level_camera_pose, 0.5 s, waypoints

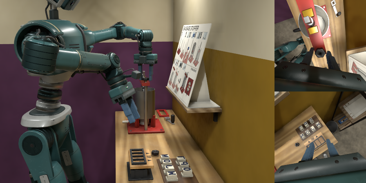R -15 300 1024, 40 91 -13, -32 0 -95, 40. L 39 238 1514, 0 100 0, 91 0 -41, 43. Base. Camera 1326, 0 20 98, 100 1 0
R496575506540591487468500405040 L510560628500600500591500459043 B500500500

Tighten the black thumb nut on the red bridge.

L510560629500600500598500519043
